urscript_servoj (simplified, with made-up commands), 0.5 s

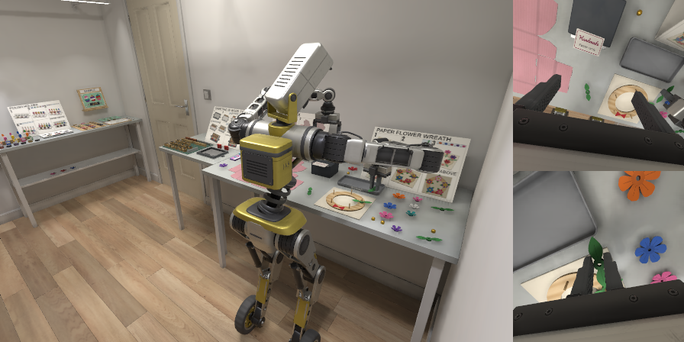R joints 75 64 -88 111 -101 82 -118, 402 -283 59, 0 -1 -100, -24 -97 0, 17. L joints 112 10 -98 80 112 -90 72, 448 -6 252, 0 0 -100, 6 -100 0, 110. Torso joints 394. Base. Camera -829 -557 672, 72 57 -40, 61 -79 -4
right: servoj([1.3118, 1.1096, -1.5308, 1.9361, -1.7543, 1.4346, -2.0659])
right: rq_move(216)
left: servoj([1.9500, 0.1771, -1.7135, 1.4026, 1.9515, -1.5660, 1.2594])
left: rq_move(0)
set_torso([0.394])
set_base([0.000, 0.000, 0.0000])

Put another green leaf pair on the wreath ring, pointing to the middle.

right: servoj([1.2960, 0.9290, -1.5398, 2.0671, -1.8042, 1.4815, -1.9478])
right: rq_move(239)
